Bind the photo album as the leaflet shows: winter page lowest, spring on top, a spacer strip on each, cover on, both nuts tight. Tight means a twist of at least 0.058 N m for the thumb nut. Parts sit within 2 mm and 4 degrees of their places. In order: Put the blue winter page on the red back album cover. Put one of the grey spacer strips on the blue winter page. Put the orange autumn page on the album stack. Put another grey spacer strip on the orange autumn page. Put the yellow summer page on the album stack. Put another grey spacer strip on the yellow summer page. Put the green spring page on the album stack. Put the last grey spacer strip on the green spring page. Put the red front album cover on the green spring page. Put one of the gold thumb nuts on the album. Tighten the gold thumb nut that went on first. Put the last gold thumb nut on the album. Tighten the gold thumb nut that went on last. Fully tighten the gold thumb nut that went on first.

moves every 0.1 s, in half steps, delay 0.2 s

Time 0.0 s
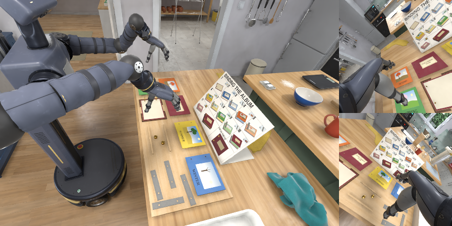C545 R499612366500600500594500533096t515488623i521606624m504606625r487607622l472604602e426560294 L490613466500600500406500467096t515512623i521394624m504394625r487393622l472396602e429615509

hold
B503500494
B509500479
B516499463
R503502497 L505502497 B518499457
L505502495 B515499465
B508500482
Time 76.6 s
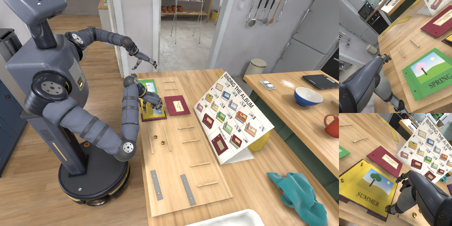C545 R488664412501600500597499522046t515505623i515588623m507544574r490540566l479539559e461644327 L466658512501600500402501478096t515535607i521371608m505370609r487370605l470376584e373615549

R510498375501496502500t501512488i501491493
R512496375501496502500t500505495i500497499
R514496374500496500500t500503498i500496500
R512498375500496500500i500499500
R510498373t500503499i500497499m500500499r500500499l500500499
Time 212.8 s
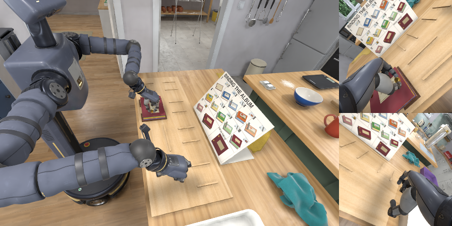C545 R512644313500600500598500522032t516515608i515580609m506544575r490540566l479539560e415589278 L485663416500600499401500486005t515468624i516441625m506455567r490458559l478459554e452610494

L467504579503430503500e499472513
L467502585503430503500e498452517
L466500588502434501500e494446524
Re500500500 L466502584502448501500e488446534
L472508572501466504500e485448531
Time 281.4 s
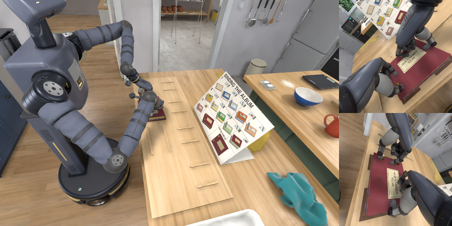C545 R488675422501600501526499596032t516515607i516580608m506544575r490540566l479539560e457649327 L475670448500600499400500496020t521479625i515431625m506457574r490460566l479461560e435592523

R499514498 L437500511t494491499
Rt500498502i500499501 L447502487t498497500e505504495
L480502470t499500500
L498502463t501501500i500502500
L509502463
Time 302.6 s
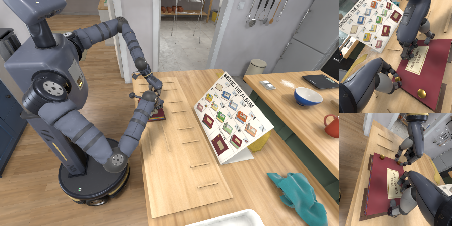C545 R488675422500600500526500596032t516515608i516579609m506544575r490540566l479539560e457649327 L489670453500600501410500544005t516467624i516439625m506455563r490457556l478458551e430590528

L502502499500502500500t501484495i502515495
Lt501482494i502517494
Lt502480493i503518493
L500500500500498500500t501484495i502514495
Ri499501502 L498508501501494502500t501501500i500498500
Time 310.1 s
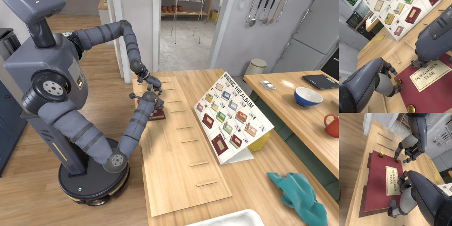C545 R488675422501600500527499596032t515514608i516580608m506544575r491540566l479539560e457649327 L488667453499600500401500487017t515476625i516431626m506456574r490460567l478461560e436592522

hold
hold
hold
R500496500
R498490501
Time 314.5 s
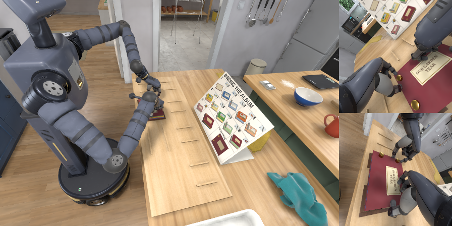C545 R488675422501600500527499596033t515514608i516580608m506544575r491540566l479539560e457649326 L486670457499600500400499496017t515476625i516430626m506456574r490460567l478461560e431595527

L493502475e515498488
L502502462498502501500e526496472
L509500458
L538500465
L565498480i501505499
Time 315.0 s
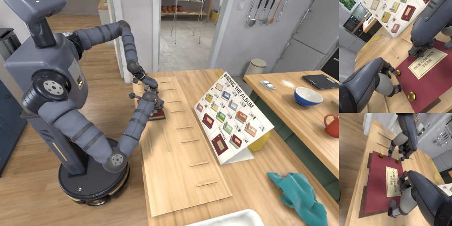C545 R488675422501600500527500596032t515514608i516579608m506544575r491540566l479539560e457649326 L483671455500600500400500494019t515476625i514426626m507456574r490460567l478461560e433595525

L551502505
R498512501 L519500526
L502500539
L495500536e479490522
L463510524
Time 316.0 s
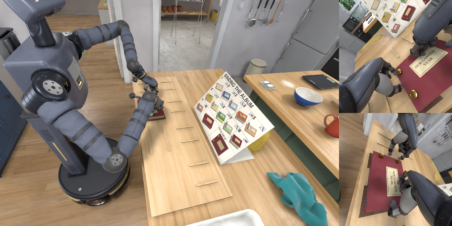C545 R488675422501600500527500596032t515514608i516579608m506544575r491540566l479539560e457649326 L482670457500600500400500495017t515476624i515430625m507456574r490460567l478461560e430595528

L542498462e529496468
R497512497 L569496478e524490473
L558496501
L524502527
L505506540
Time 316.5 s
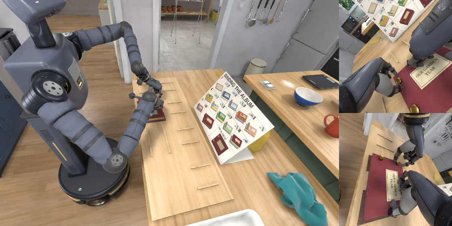C545 R488675421500600500527500596032t515514608i516580608m506544575r491540566l479539560e457649326 L491670451499600500400499496019t515477625i515430625m506456574r490460567l478461560e436595522

L499510535
L488506516
R500514500 L474500495
R498512499 L475498484
L487500483
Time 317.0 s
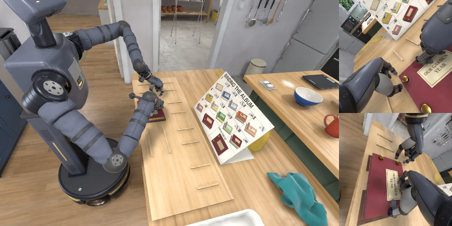C545 R488675422501600500527499596033t515514608i516580608m506544575r491540566l479539560e457649326 L489670457500600500400500496017t515476625i515430625m506456574r490460567l478461560e432595526

hold
L501502498
hold
hold
hold
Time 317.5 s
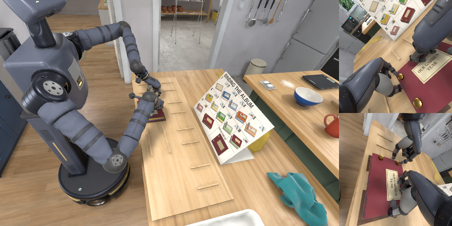C545 R488675422500600500526500596033t515514608i516580608m506544575r491540566l479539560e457649326 L487670455500600500400500496017t515476625i515430625m506456574r490460567l478461560e433595525

hold
L504502501
hold
hold
hold
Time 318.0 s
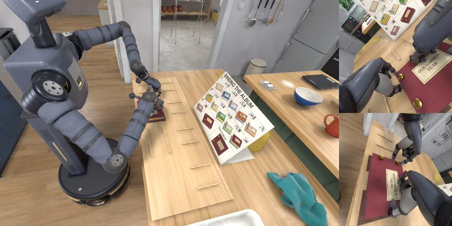C545 R488675422500600500526500596033t515514608i516580608m506544575r491540566l479539560e457649326 L487670455500600500400500496017t515476625i515430625m506456574r490460567l478461560e433595525

hold
hold
hold
hold
hold
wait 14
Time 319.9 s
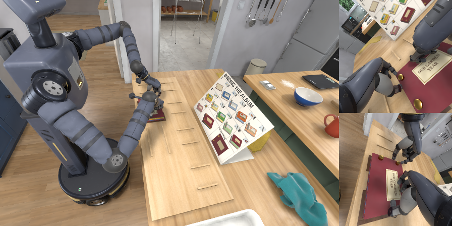C545 R488675422500600500526500596033t515514608i516580608m506544575r491540566l479539560e457649326 L487670455500600500400500496017t515476625i515430625m506456574r490460567l478461560e433595525

hold
hold
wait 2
R500492500
R498484499
R498478501
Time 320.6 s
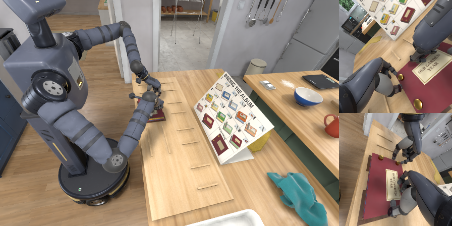C545 R488675421500600500526500596033t515514608i516580609m506544575r490540566l479539560e457649327 L487670455500600500400500496017t515476625i515430625m506456574r490460567l478461560e433595525

R500476500
R500484500
hold
hold
R500500500
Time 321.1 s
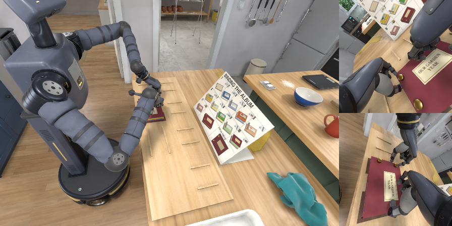C545 R488671422500600500526500596032t515514608i516579609m506544575r490540566l479539560e458647327 L488670455500600500400500496017t515476625i515431625m506456574r490460567l479461560e433595525

Lt500499500i500501500
L498500494500496500500t500494499i500505499m500500499r500499499l500500499
L499500488500490500500t500499500i500501500m500501500l501500500
L500500485500488500500
L501500487502490499500m500500501
L500500492502494499500
hold
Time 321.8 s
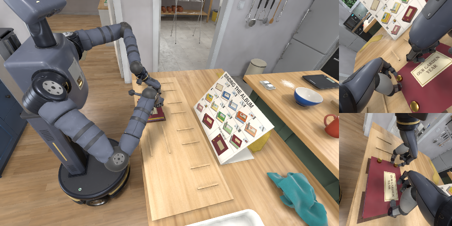C545 R488671421500600500526500596032t515514608i516579609m506544575r490540566l479539560e458647327 L488670453500600500401500489014t515474624i515432625m506457574r490459566l479461560e436596522

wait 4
L498500501
hold
hold
hold
Lt500494500i500505500
L502500499
Li500505500
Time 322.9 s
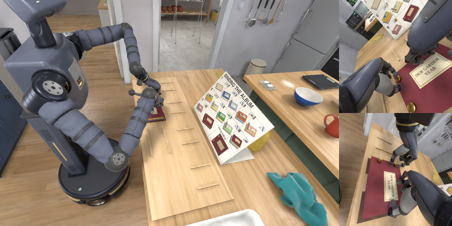C545 R488671422500600500526500596032t515514608i516579609m506544575r490540566l479539560e458647327 L487670452500600500401500488015t515474624i515432625m506457575r490459566l479461560e437596521

Lt500495500i500505500
Lt499495500i500505500
Lt499500500i501505500
Lt500497499i500503499
Lt501492498i501508498m500500498r500500499l500500498
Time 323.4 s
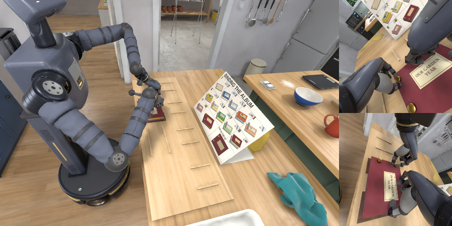C545 R488671422500600500526500596032t515514608i516579609m506544575r490540566l479539560e458647327 L488670452500600500401500488004t515467625i515439626m506456575r490459566l479461560e437596521

Lt501488496i501511496m500500497r500500497
Li502511497l500500497
Lt501494498i501507498m500500497r500500497l500500497
Lt501497500i501503499m500500497r499500497
Lm500500497l500500498
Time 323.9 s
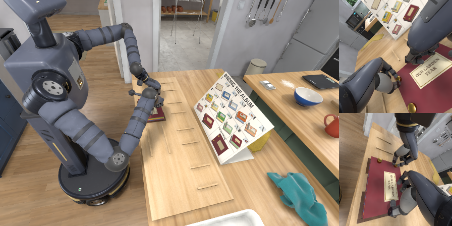C545 R488671422500600500526500596032t515514608i516579609m506544575r490540566l479539560e458647327 L488671452500600501401500488000t514463623i516442625m506456572r491459563l479461557e437596521

Lt502497500i501504499m500500497r500499498l500499498
Lt501497499i500503499m500500497r500499498
Li500504499r500499499
Lt501496499i500505499
Lt502497499i501504499
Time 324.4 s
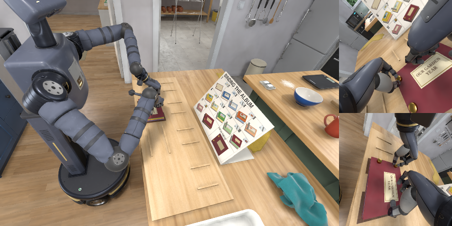C545 R488671422500600500526500596032t515514608i516579609m506544575r490540566l479539560e458647327 L488671452500600500401500488000t514463624i516442625m506456567r490458559l479460554e437596521

Lm500500501r500500501l500500501
Lt502496499i501505498
hold
hold
Lm500500499r500500499l500500499
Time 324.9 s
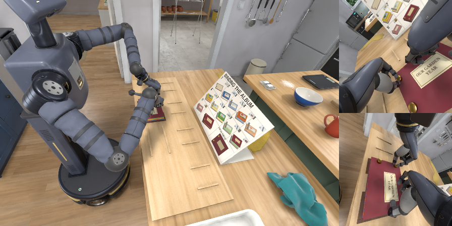C545 R488671422500600500526500596032t515514608i516579609m506544575r490540566l479539560e458647327 L488671452500600500401500488000t514463624i516443625m507456568r490458560l479460555e437596521

Lt502495499i501505499
hold
L499498498500502500500t502492498i501509498m500500498r500500498l500499499
L501500496500508500500t502492498i501510497m500499497r500499498l500499498
L499500496498512501500t502491497r500499498
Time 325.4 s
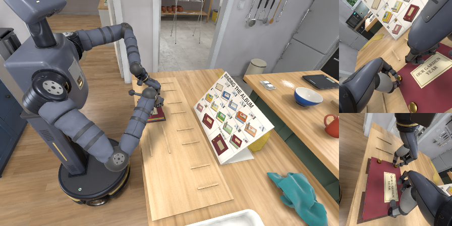C545 R488671422500600500526500596032t515514608i516579609m506544575r490540566l479539560e458647327 L487670452500600500401500488000t514462624i516443626m507456567r490458559l478460554e437596521

L499500496498514501500i502510496m500499498r500499498l500499498
L498500494499516498500t503492498i502510496
L498498494500516500500m500500499
L498498492500512500500
hold
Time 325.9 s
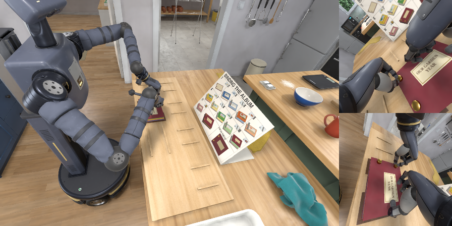C545 R488671422500600500526500596032t515514608i516579609m506544575r490540566l479539560e458647327 L488671453500600500400500499000t512457622i517445625m507455564r490457556l478458551e434596524

hold
hold
L499498498500500500500
hold
L497498497
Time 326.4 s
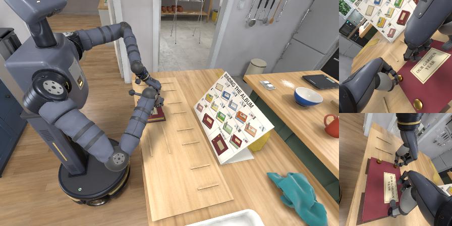C545 R488671422500600500526500596032t515514608i516579609m506544575r490540566l479539560e458647327 L488671453500600501400500502000t512455622i517446624m507455563r490457556l478458551e434596524

hold
Lm500500499
L495498491t503501500i500504499m500500501r500500501l501501501
L494498487498502501500t503511502i499494501m500501505r500500503l500500503
L494498487t503520502i499485501m499501509r500502508l501502507
Lt503521502i499483500m499502508r500503507l501503506
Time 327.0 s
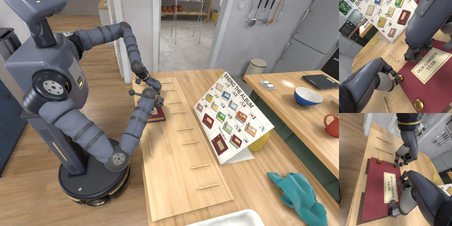C545 R488671422500600500526500596032t515514608i516579609m506544575r490540566l479539560e458647327 L488671453500600500400500502000t512457622i516445625m507455564r490457557l478459552e434596524

Lt502515501m499500506r500502507l501502506
Lt500506500m500500503r500500502l500500502
Li499499500r500500502l500500501
Lm500500501
hold
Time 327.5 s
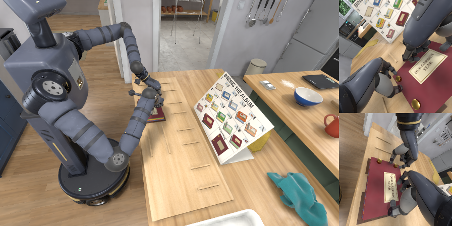C545 R488671421500600500526500596032t515514608i516579609m506544575r490540566l479539560e458647327 L487671451500600500400500503020t515478624i515428625m506456573r490460565l479461559e434596524

L500498500
L500496500
L499492502
L501486502
L500482500
L499480498
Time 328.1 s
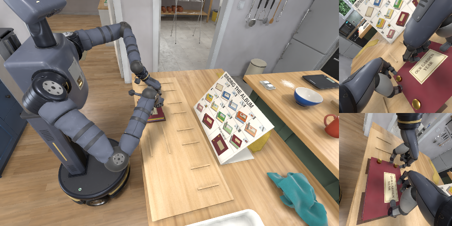C545 R488671422500600500526500596032t515514608i516579609m506544575r490540566l479539560e458647327 L487670452500600500400500503020t515478624i515428625m506457574r490460566l479461559e434596524

L499480498
L500484500
hold
hold
hold
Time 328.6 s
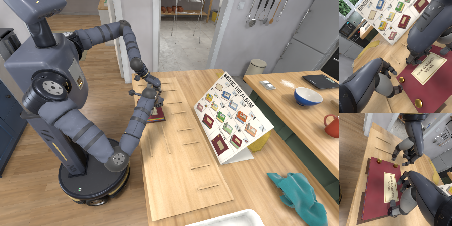C545 R488671422500600500526500596032t515514608i516579609m506544575r490540566l479539560e458647327 L488665452500600500400500503020t515478624i515428625m506457574r490460566l479461559e433593525

R500504500
R500516500
R500526500
R499528498
R499522498
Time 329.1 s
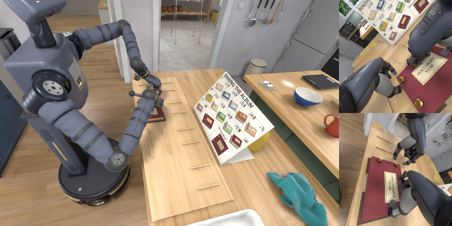C545 R488674422500600500526500596032t515514608i516579609m506544575r490540566l479539560e457648327 L488665452500600500400500503020t515478624i515428625m506457574r490460566l479461559e433593525

R500516500
R498512501
hold
R499508498
R499508498
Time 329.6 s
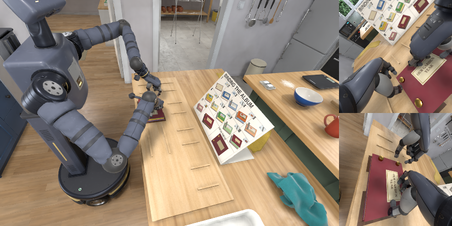C545 R488675422500600500526500596032t515514608i516580608m506544575r491540566l479539560e457649326 L487665452500600500400500503020t515478624i515428625m506457574r490460566l479461559e433593525

hold
hold
hold
R499508498
hold
hold
R500508500
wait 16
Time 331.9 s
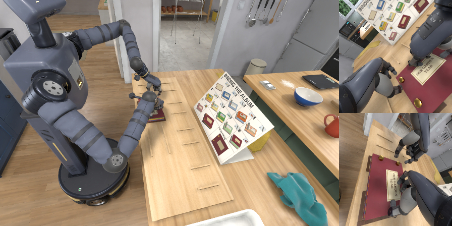C545 R488675422500600500526500596033t515514608i516580609m506544575r491540566l479539560e457649326 L487665452500600500400500503020t515478624i515428625m506457574r490460566l479461559e433593525

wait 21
L501514498500496500500
L503526497500490500500t501495499i501505499m500500499r500500499
L504528499500490500500t500498500i500502500m500500501
L502522501500492500500t500495499i500504499m500500499
L502512501t501490498i501509498m500500497r500500498l500499498e505502495
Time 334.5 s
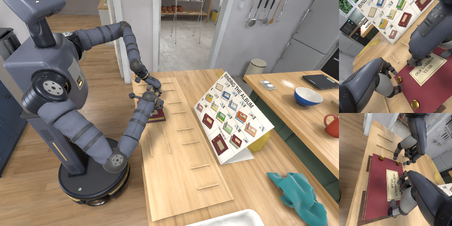C545 R488675421500600500526500596033t515514608i516580609m506544575r491540566l479539560e457649326 L488669451500600500400500498016t515475624i516431625m506457573r490460566l479461559e435596523

L500506500t500499500i500501500m500499500r500499500l500499500
Lt500496499i500505499m500500499r500499499l500499499
Lt499507502i498494502m500500503r500500501l501500501
Li499496501
Lt500505501
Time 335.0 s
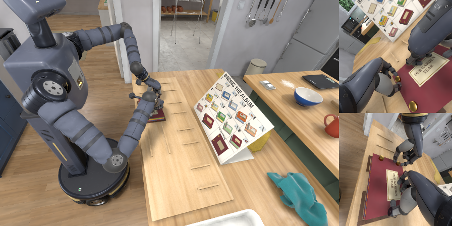C545 R488675421500600500526500596033t515514608i516580609m506544575r491540566l479539560e457649326 L488670451500600500400500496010t515471623i516435624m507457573r491459565l478460558e436596523

hold
hold
L502500508
L500502516
L486502518
L470500512
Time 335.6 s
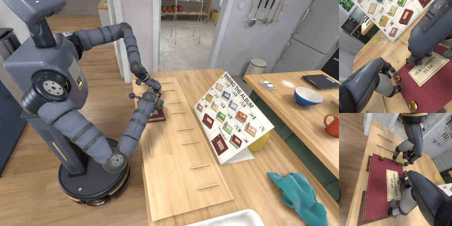C545 R488675421500600500526500596033t515514608i516580609m506544575r491540566l479539560e457649326 L488670452500600500400500496017t515475624i515430625m507457574r491460566l479461559e435596524

L472500497
L487500481
L497500466
L503500458e526498472
L529500461e527498468
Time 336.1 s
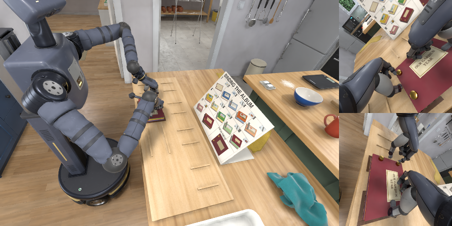C545 R488675422500600500526500596032t515514608i516579609m506544575r491540566l479539560e457649326 L483670454500600500400500495017t515475624i515430625m507457574r491460566l479461559e433597525

L563500471i501503500e524494473
R499506496 L561498496e511496487
L530498525
R497508503 L506504540
L500512539
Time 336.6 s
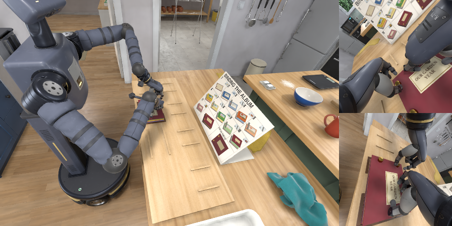C545 R488675421500600500526500596032t515515608i515580609m506544575r491540566l479539560e457649326 L492670448500600500400500496020t516478624i515430626m507457574r491460566l479461559e439596519

L474512526
L439506510
R499508498 L442500491e492496508
L473500476e511496489
L499500467
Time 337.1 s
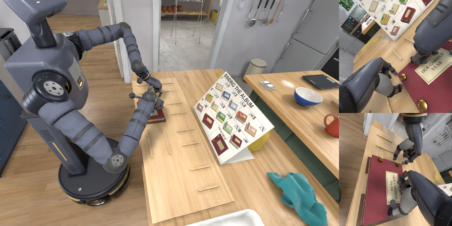C545 R488675422500600500526500596033t515514608i516580609m506544575r491540566l479539560e457649326 L484670455500600500400500496017t515476624i515431626m507457575r491460566l479461559e433596526

L507502463
L530500467
R498508499 L561500473
L560500490
R501508496 L532502518e494492508
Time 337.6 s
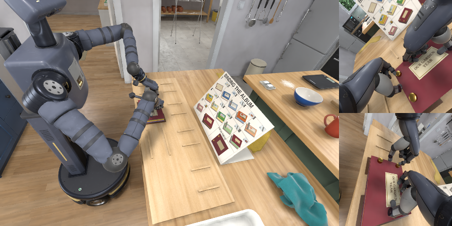C545 R488675422500600500526500596032t515514608i516579609m506544575r491540566l479539560e457649326 L487670449500600500400500495016t515476624i515431625m507457574r491460566l479461559e438597520

R498508501 L508500539t499497500
L503500543
L492502523
L475502498
L472500487
